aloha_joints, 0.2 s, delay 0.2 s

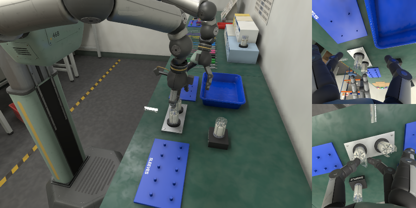R joints 104 8 -117 79 -65 22 81, 566 -17 113, -6 7 -100, 14 99 6, 15, tips 0 -18 145, 23 96 135, 0 15 146, -23 94 136. L joints 95 26 -111 61 -69 34 -74, 630 165 106, -15 -34 -93, 92 -39 0, 105, tips 0 62 145, 23 -102 129, 0 -61 147, -23 -102 129. Torso joints 732. Base. Camera 664 -664 568, -21 79 -58, 97 24 -3
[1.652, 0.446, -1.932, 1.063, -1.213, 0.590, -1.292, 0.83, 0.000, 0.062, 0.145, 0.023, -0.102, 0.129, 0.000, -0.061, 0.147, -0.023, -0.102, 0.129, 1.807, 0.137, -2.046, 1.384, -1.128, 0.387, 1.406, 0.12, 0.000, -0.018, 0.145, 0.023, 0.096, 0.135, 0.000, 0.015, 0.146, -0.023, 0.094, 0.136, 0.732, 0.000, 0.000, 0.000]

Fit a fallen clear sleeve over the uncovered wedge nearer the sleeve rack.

[1.652, 0.445, -1.933, 1.062, -1.213, 0.590, -1.292, 0.84, 0.000, 0.063, 0.145, 0.023, -0.102, 0.129, 0.000, -0.061, 0.147, -0.023, -0.102, 0.129, 1.801, 0.135, -2.055, 1.389, -1.114, 0.376, 1.378, 0.00, 0.000, -0.017, 0.145, 0.023, 0.099, 0.133, 0.000, 0.012, 0.146, -0.023, 0.098, 0.133, 0.732, 0.000, 0.000, 0.000]
